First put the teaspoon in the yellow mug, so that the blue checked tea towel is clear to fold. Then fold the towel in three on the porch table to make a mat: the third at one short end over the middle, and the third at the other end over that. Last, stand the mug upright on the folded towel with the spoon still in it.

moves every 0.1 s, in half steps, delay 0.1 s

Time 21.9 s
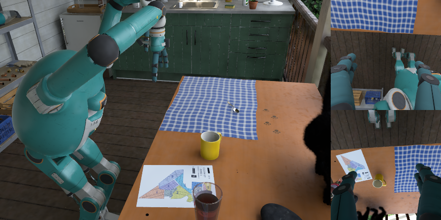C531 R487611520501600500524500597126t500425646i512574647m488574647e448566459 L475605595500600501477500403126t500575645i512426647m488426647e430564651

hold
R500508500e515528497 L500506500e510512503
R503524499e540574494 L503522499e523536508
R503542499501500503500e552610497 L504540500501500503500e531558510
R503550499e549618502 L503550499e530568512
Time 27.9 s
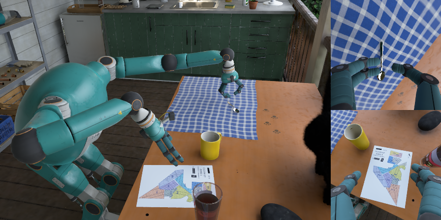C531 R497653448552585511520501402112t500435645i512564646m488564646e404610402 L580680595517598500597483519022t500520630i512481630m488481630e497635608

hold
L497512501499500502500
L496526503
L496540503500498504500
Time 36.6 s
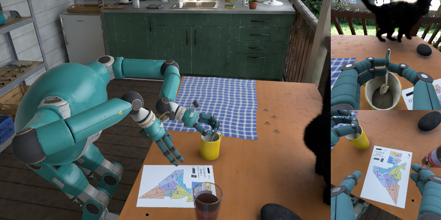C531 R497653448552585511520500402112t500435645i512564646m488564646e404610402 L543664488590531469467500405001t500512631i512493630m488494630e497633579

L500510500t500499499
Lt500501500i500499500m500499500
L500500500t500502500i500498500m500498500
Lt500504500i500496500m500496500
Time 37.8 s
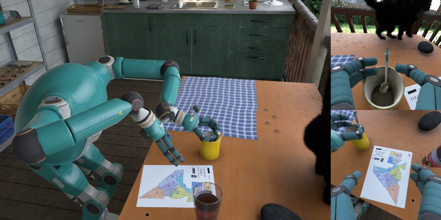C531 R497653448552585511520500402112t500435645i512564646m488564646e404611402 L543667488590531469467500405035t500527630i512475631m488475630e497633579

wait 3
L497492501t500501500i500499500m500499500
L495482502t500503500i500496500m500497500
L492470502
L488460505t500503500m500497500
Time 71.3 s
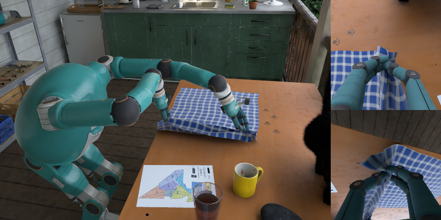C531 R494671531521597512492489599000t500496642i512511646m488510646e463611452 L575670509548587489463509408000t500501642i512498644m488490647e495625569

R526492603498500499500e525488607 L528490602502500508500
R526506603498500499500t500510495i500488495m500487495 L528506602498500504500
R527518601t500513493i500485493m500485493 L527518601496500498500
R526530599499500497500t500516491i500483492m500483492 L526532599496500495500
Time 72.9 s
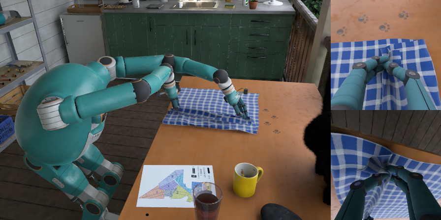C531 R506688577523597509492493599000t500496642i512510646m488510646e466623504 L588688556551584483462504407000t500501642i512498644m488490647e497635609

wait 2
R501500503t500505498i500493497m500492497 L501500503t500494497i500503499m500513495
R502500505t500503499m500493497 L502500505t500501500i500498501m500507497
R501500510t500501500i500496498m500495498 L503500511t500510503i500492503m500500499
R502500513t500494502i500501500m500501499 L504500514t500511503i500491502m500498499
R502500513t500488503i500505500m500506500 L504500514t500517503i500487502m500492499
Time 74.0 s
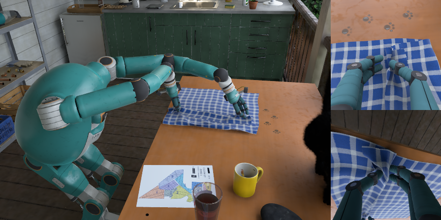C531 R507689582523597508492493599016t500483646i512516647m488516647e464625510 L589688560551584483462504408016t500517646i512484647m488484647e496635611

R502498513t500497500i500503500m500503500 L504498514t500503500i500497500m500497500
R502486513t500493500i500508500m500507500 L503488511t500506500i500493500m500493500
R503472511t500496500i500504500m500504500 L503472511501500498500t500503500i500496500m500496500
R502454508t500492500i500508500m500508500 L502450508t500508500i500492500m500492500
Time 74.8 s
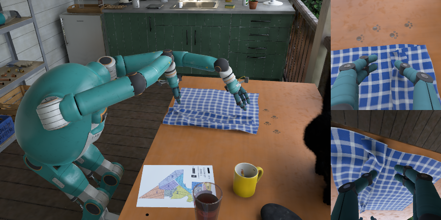C531 R508675586523597509492493599040t500471646i512528647m488528647e461619515 L590675564552584483462505408040t500529646i512472647m488472647e496629613

R500494500
L500500500
hold
R501500498t500501500i500499500m500499500 L501500498t500499500i500501500
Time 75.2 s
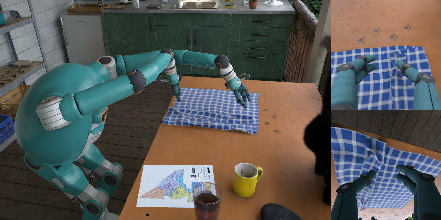C531 R508673586523597508492493599045t500468646i512530647m488530647e461618515 L590673564552584483462505408045t500531646i512470647m488470647e496629613

R505506491502504501500t500505499i500496499m500496499e503494490 L496504491502498501500m500501500
R507512483503510499500t500503500i500496500m500496500 L492510482505496503500t500496500i500504500m500504500
R510518474504516497500t500507499i500495499m500495499 L484518471509494505500t500495499m500503500
R513526464504520497500t500515496i500488497m500488497 L479526463511492506500t500487496i500510498m500510498
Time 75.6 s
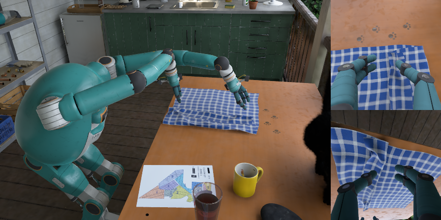C531 R510676583525597509499491600037t500472645i512527646m488526646e462618511 L588675561550585488465508407039t500528646i512473647m488472647e497629610

R515528460504522497500t500501500i500499500m500499500 L476528460511492506500t500496500i500504500m500505500
R516526463505522496500t500508498i500493499m500493499 L476528460511492508500t500492499i500506499m500506499
R516528463505522496500t500498502i500501502m500500502 L477526458511492508500t500501502i500501501m500501501
R516528463505522496500t500503500i500498500m500498500 L479526459511490506500t500498500i500503500m500502500
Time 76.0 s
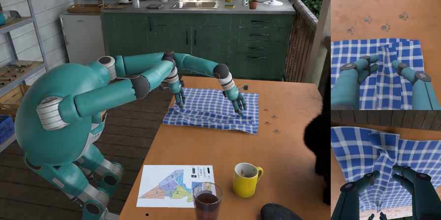C531 R513682574529596507515488598022t500481644i512520645m488520645e466620502 L583681552546589498470514406025t500520644i512479646m488478646e498630601

R513528468504520497500t500511497i500491498m500491498 L482528467509492505500t500489496i500510497m500510497
R510528474504514497500t500500501i500499500m500499500 L484530475509494505500t500499500i500501500m500501500
R506528485501508498500t500509497i500492498m500491498 L492530486t500489497i500508498m500508498
R503528495500504500500t500495503i500502502m500503502 L497530494t500505503i500498502m500498502
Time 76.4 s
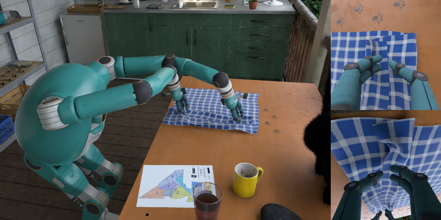C531 R515688568531595506525485596014t500485644i512516645m488516645e468623497 L580688546544590505474518405015t500515643i512483645m488483645e499632593

R499524502t500496502 L500526500t500496499i500504499m500504499
R500518500 L500516500t500506503i500497502m500497502
L500510500t500505502
Rt500495502i500502501 Lt500506502i500497501m500497502
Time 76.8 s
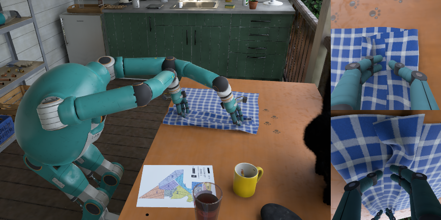C531 R515691568532595506526485595015t500485644i512516646m488518647e468624497 L580690546544590505474518405014t500515644i512483647m488484646e499633593

Rt500494502 Lt500507502m500497502
Ri500503501 Lt500508502
Rt500493502 L501510498t500508502m500496502
R499510493t500492503 L499510493t500508502
R495510484t500491503i500504501 L495510484
R492508468 L492510468t500508502m500497501
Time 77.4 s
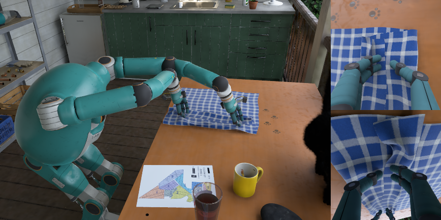C531 R515691568532595507526485595016t500484644i512518646m488518647e468624496 L579690546544590505475518405018t500517644i512482646m488482647e499633592

R490508456t500490503e507488458 L488510455t500508503
R488508443t500489503i500502501 L485508444
R485508435 L483508436t500509503
R485508428t500490503i500501501 L481510430m500499500
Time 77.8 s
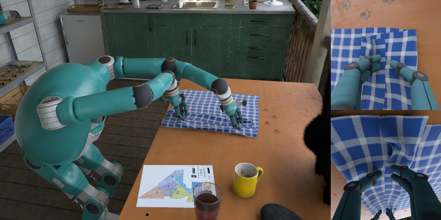C531 R512690559532595507526485595019t500483645i512520647m488518647e469621484 L577690536544589505474518405019t500518645i512482646m488481647e498633584

R485508428t500489503 L481510430
R486510438i500499500 L484510439
R488510448t500490503e495490454 L485510448t500509503m500499500
R492510461 L489510462m500501500
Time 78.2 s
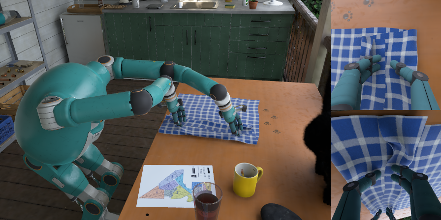C531 R509690546532595507525484595020t500481645i512520647m488518647e469619471 L574690523544589505474518405020t500518645i512482646m488481647e496633573

R494510474t500487503i500501500m500502500 L494510474t500512502i500497500m500498500
L496512486t500512502m500499500
R499512493497500501500t500485502i500503499m500504500 L498510495499500502500t500514502i500496500m500497500
R502512496496500500500t500484502i500503499 L498510499497500501500t500515502i500497500m500497500
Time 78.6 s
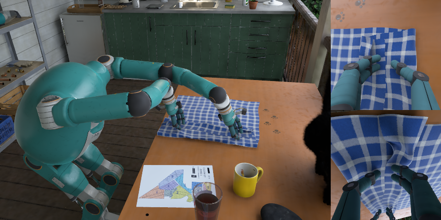C531 R508690542532595507526485595023t500480645i512520647m488520647e468618469 L572690519544589505475518405023t500520645i512480646m488480647e495633570

R501512498496500500500m500503500 L499510502496502500500t500516502i500496500m500497500
R502512501496500500500t500483502i500504500m500504500 L501512503495502502500t500516501i500496500m500496499
R502512501t500483501i500504500m500505500 L501512503t500515501i500496500m500496500
R502512501496500503500t500483501i500505500m500505500 L501512503497500501500t500515501i500496500m500495500
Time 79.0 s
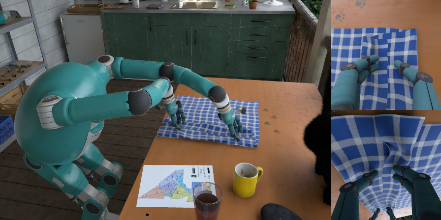C531 R508690543533594504525487596034t500473645i512524646m488524647e469618471 L573690520545589502474515404036t500529645i512476646m488476647e496633574

R500512500496500503500t500483501i500505500m500505500 L501512503497500501500t500515500i500494500m500494500
R502512501497500501500t500484501i500505500m500504500 L501510503497502501500
R502512501t500484500i500506500m500506500 L499510502497502501500t500514500i500494500m500494500
R502510501497502501500t500485500m500504500 L501510503m500496500
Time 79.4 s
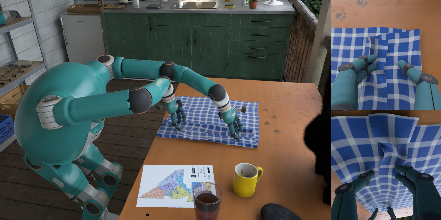C531 R508690544532595502525490596047t500465645i512529646m488529647e469618474 L573690521545589499474512404051t500538645i512470647m488470647e497634578

R502510501t500485500i500505500m500505500 L501510503500500500500t500510500i500495500m500495500
R502510501500500500500i500504500 L501510503500500500500
R502510501500500500500t500489500i500505500m500505500 L500510504499500502500t500509500i500495500m500494500
R502510501t500491500i500504500 L500508504499500502500t500507501m500494500
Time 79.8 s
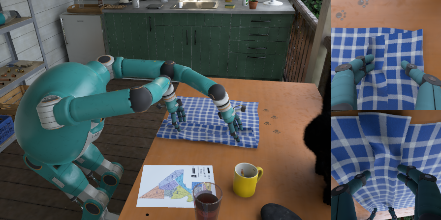C531 R509690545533595500526491596061t500456645i512535646m488534647e469618476 L573690522545589498475511404060t500543645i512465647m488466647e497634580

R502510501500500500500t500490500i500505500m500506500 L500508504t500508501i500495500m500492500
R502510501500500500500t500492501i500504500 L501508503500502500500t500506501m500492500
R502508501499500502500t500491501i500505500m500505500 L501508503t500506500i500495500m500491500
R501510503t500493501i500504500m500504500 L502508505499500502500m500492500
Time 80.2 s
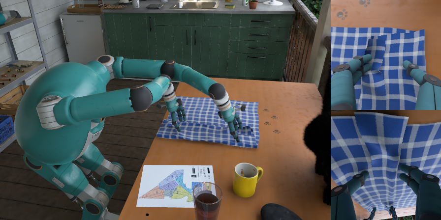C531 R509690546533595499526492596070t500453645i512539646m488540647e469618478 L573690524545589496474509404071t500548646i512460647m488459646e498634581

R503510504500500500500t500492500i500505500m500505500 L502508505499500502500t500506500i500495500m500492500
R501510503t500494500i500504500 L502508505i500496500
R501508503t500496500 Lt500503500
R501508503t500498500 L501508503500500500500t500500501i500502500m500499500
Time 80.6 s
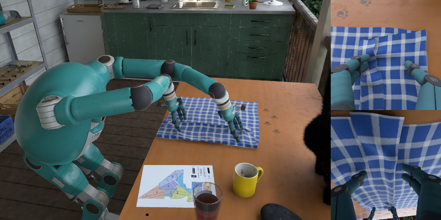C531 R509691547532595497526494596079t500448645i512544647m488544647e469618480 L574690525545589495475508404081t500552646i512456647m488452647e498634583

R501508503t500499500 L500508504t500491500i500507500m500506500
Rt500501500 Lt500482499i500512499m500512500
Rt500503500 Lt500477497i500515498m500516499
Rt500504500 Lt500485498i500510499m500513499
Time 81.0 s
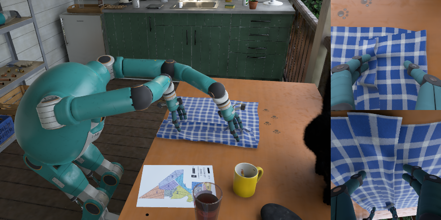C531 R509691548532595497526494596081t500447645i512545646m488545647e469618480 L574690525545589495474508404065t500541645i512463646m488456646e498634584

Rt500505501 Lt500491499i500508499m500513499
Rt500506501 L501506498i500505500m500511500
Rt500507501 Li500504500
Rt500508501 Lt500500501i500503501
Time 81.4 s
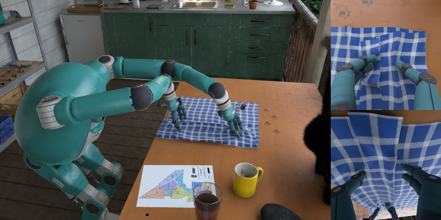C531 R509691547532595497526494596080t500448645i512545646m488545647e469618480 L574690526545589496475509404042t500529644i512473645m488466646e498634583

Rt500509500
Rt500510500
Rt500510500
Lt500501500
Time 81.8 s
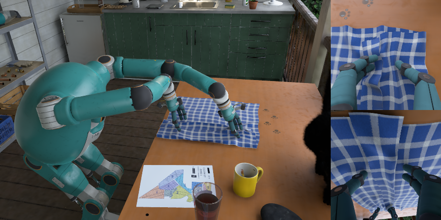C531 R509691547532595497526494596076t500452645i512545646m488545647e469618480 L574690526545589496475509404041t500529645i512475646m488467646e498634583

Rt500508500 Li500499500
L501506498m500503501
R501504503 L501500498t500505501i500493501m500498501
R501500503 L499494497t500506501i500491501m500497501
R502494501t500504501 L501484498t500508500i500489500m500495500
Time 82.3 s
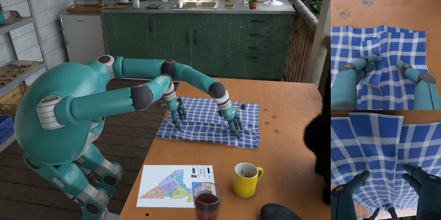C531 R509691547532595497526494596070t500458645i512545646m488545647e469618480 L574690525545589496475508404048t500534645i512470647m488466647e498634583

R501488498t500504501i500499500m500499500 L499478502500500500500t500503500i500495500m500499500
R498488495504498500500t500498500 L495482504504500502500
R498492492507498499500t500499500i500496500m500496500 L491490504508498502500t500498500i500502500m500502500
R501496487512498500500t500498500 L489496503510496503500t500492499i500507499m500506499
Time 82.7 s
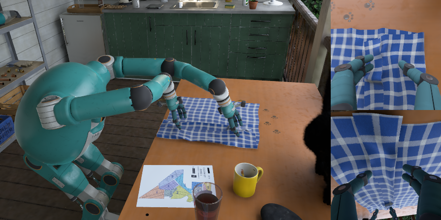C531 R509688546532595501525491596068t500459646i512544646m488544647e469617477 L573686526544590499475511404054t500537645i512465647m488465647e498631583

R501498487512496500500t500501500i500495500m500495500 L487498502511496504500t500498500i500501500m500502500
R499498486512496500500t500506499i500496500 L486498504513496505500t500489498i500508499m500509499
R499496486513496498500t500501500i500498500m500499500 L486498504514496503500t500500501i500500501m500501500
R498498483514498499500t500504500i500496500m500496500 L488500505514494503500
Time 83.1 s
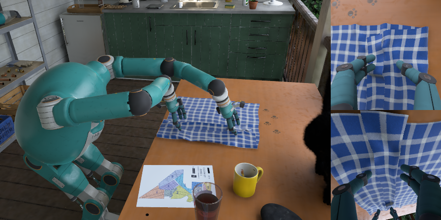C531 R509688544533594510522481596061t500462645i512539646m488540647e468618468 L570685527541591508478519404040t500529644i512471646m488471646e497630579

R499498486513498501500t500513498i500489499m500489498 L486500504511494504500t500502501i500499500m500499500
R499498486512496500500t500504500i500495500m500495500 L486498504511496504500
R499498486512496500500t500503500i500495500m500495500 L487498507513496505500t500498499i500502499
R499498486512496500500t500504500i500496500m500496500e491500463 L486500504513496505500t500494499i500505500m500504500
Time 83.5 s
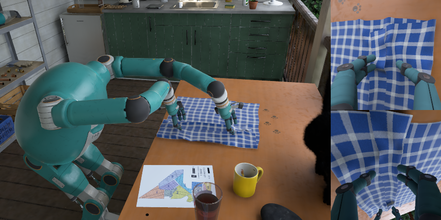C531 R509687541533592520520472594048t500468645i512533646m488533646e467620459 L567685529538591518481527406043t500531645i512470646m488470646e496629575

R499498486512498500500t500501500i500499500m500499500 L487500502512496502500t500499500i500501500m500500501
R499498490509498500500t500506499i500496499m500496499 L491500504510496503500t500492498i500506499m500506499
R501498494506498501500t500498500i500499500m500499500 L494500503506498501500t500502500i500499500m500501500
hold
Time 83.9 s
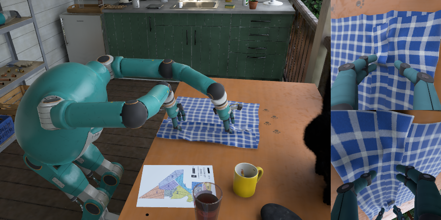C531 R509687538533591527518466592041t500472645i512529646m488530646e465621454 L565685529536590526482533407034t500525644i512475646m488474646e496629571

Rt500497501 Lm500498501
Lt500502501
hold
L500502500m500499500
L498504504504500500500i500499500
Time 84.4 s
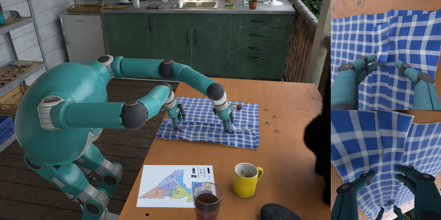C531 R509687538533591527518466592044t500469646i512530646m488530646e465621454 L565685529536590526482534408040t500530645i512472646m488472647e496629572

L498508508507498499500t500501500i500498500m500498500
L496512511511498497500
L497514514511498497500m500499500
L501508519t500501500
